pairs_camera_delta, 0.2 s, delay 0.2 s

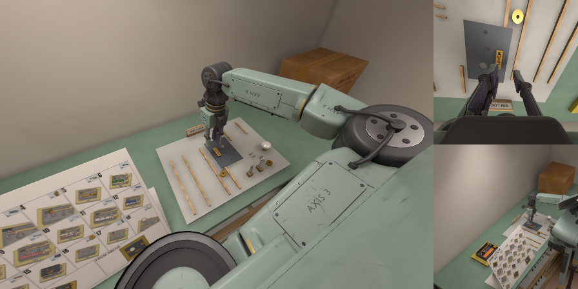R -17 -17 610, -8 70 71, -77 41 -49, 30. Base. Head -30 48. Camera 539, 0 -67 -74

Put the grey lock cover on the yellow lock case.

position x=+16 y=+19 z=+20 rotation rx=-0.8 ry=+5.2 rz=+5.4 | base forward=+0 left=+0 turn_left=+0.0
